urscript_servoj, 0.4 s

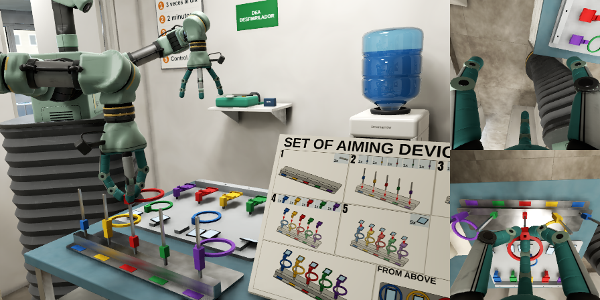R joints 62 101 -66 104 -119 103 42, 289 -595 162, 0 -1 -100, -34 94 -1, 14, tips 0 -15 146, 13 8 146, -12 7 146. L joints 110 23 -89 102 -109 116 -49, 449 64 307, 0 0 -100, 0 -100 0, 142, tips 0 82 147, 71 -41 147, -71 -41 147. Torso joints 426. Base. Camera 455 -1375 407, 4 98 -21, 100 -6 -6
servoj([1.0886, 1.7648, -1.1599, 1.8194, -2.0691, 1.7966, 0.7310]) # right
rq_move(230) # right
set_thumb([0.000, -0.015, 0.146]) # right
set_index([0.013, 0.008, 0.146]) # right
set_middle([-0.012, 0.007, 0.146]) # right
servoj([1.9267, 0.4033, -1.5587, 1.7724, -1.8966, 2.0275, -0.8613]) # left
rq_move(0) # left
set_thumb([0.000, 0.082, 0.147]) # left
set_index([0.071, -0.041, 0.147]) # left
set_middle([-0.071, -0.041, 0.147]) # left
set_torso([0.426])
set_base([0.000, 0.000, 0.0000])

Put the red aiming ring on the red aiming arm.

servoj([1.0796, 1.7573, -1.2146, 1.8199, -2.0488, 1.7128, 0.7731]) # right
rq_move(255) # right
set_thumb([0.000, -0.008, 0.142]) # right
set_index([0.003, 0.001, 0.140]) # right
set_middle([-0.004, 0.003, 0.142]) # right
set_base([0.000, 0.000, 0.0002])
